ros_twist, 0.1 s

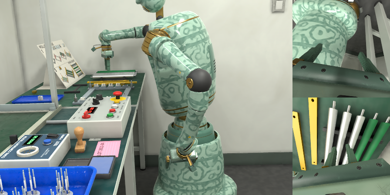R 584 -376 833, 0 1 -100, 59 -81 0, 28. L 28 258 485, 23 -59 -78, 93 37 -1, 110. Base. Camera -149 1593 1165, 23 -94 -25, -97 -22 -4

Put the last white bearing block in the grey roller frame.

right_twist: {linear: {x: 0.000, y: 0.000, z: 0.000}, angular: {x: 0.00, y: 0.00, z: 0.00}}
right_gripper: {position: 0.028}
left_twist: {linear: {x: 0.000, y: 0.000, z: 0.000}, angular: {x: 0.00, y: 0.00, z: 0.00}}
left_gripper: {position: 0.110}
cmd_vel: {linear: {x: 0.002, y: 0.001}, angular: {z: 0.26}}
